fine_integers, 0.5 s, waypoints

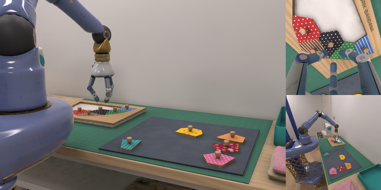R 550 79 77, -1 -1 -100, 44 -90 0, 33, tips 0 -25 147, 21 12 147, -21 13 146. Base. Camera -479 -627 346, 87 45 -20, 46 -89 -1
55025,7911,7666,30557,7083,-201,3344,0,-2469,14652,2139,1241,14652,-2118,1280,14635,0,0,0

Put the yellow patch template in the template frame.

51600,-11725,9369,30554,7083,-211,3400,0,-2441,14627,2200,1217,14672,-2122,1295,14630,0,5,0
